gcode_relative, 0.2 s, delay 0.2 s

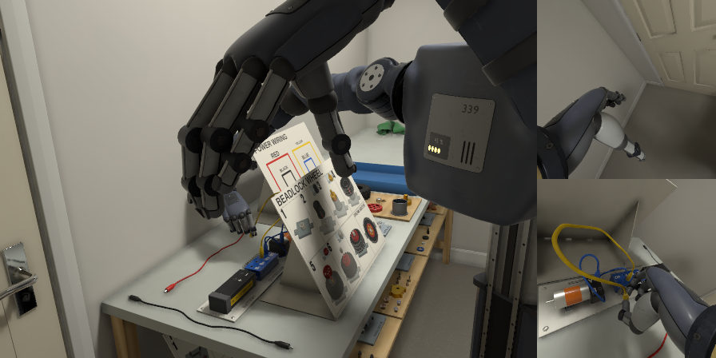R 262 -543 66, -26 17 -95, 20 97 12, 1, tips 18 35 106, 19 57 108, 7 45 63, -10 43 56, -22 42 51. L 575 236 502, 0 0 -100, -100 0 0, 96, tips 15 12 123, 21 -106 124, 4 -106 125, -13 -107 122, -28 -104 102. Camera 718 513 600, -42 -86 -31, -89 45 -4

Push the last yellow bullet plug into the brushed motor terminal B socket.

T1 G91 G1 X-18.5 Y8.5 Z5.8 A-0.1 B7.7 C1.2 S0.0
